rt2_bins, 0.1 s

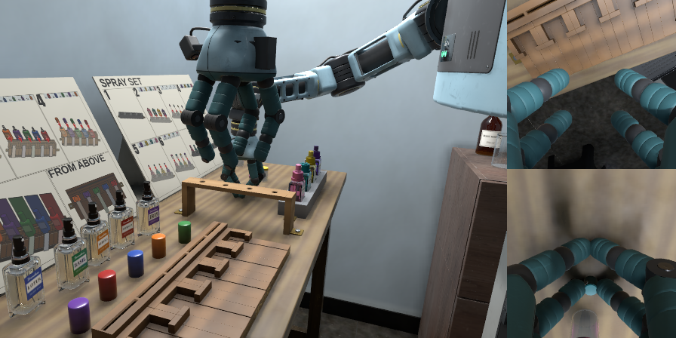R 473 -220 16, 0 0 -100, 98 -21 0, 0, tips 19 -7 131, 19 6 131, -19 11 132, -19 -13 131. L 421 196 206, 0 0 -100, -57 -82 0, 32, tips 19 24 131, 19 -24 131, -19 -24 131, -19 24 131. Base. Camera 349 613 301, 11 -96 -27, -99 -13 4

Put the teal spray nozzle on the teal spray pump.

0 128 128 128 128 128 128 255 128 128 128 128 128 128 128 128 128 128 128 128 128 128 128 128 128 128 182 128 128 128 128 128 128 128 128 128 128 128 128 128 128 128
